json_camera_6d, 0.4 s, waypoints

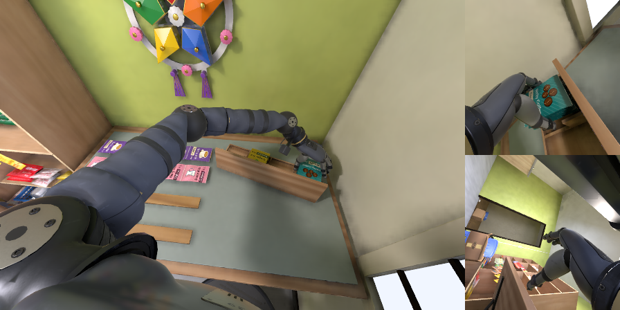R -209 449 443, -87 -37 33, -47 40 -79, 96, tips 15 -12 123, 21 106 124, 4 106 125, -13 107 122, -28 104 102. L 292 60 643, 16 70 70, -90 -18 39, 84, tips 14 3 124, 21 -99 126, 4 -92 126, -13 -96 122, -27 -96 107. Base. Head 26 49. Camera 603, 0 -66 -75
{"right": {"position": [-0.209, 0.449, 0.443], "rotation": [-0.160, 0.839, 0.520, -0.473, 0.397, -0.787], "gripper": 0.096, "thumb": [0.015, -0.012, 0.123], "index": [0.021, 0.106, 0.124], "middle": [0.004, 0.106, 0.125], "ring": [-0.013, 0.107, 0.122], "little": [-0.028, 0.104, 0.102]}, "left": {"position": [0.292, 0.060, 0.643], "rotation": [-0.398, 0.689, -0.605, -0.904, -0.182, 0.387], "gripper": 0.084, "thumb": [0.014, 0.003, 0.124], "index": [0.021, -0.099, 0.126], "middle": [0.004, -0.092, 0.126], "ring": [-0.013, -0.096, 0.122], "little": [-0.027, -0.096, 0.107]}, "base": [0.000, 0.000, 0.000], "head": [0.450, 0.849]}

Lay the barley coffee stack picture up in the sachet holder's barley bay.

{"right": {"position": [-0.209, 0.449, 0.443], "rotation": [-0.160, 0.839, 0.520, -0.473, 0.397, -0.787], "gripper": 0.096, "thumb": [0.015, -0.012, 0.123], "index": [0.021, 0.106, 0.124], "middle": [0.004, 0.106, 0.125], "ring": [-0.013, 0.107, 0.122], "little": [-0.028, 0.104, 0.102]}, "left": {"position": [0.292, 0.079, 0.663], "rotation": [-0.398, 0.690, -0.604, -0.909, -0.210, 0.360], "gripper": 0.069, "thumb": [0.019, -0.035, 0.123], "index": [0.019, -0.079, 0.129], "middle": [0.005, -0.090, 0.126], "ring": [-0.013, -0.096, 0.122], "little": [-0.028, -0.098, 0.106]}, "base": [0.000, 0.000, 0.000], "head": [0.450, 0.849]}
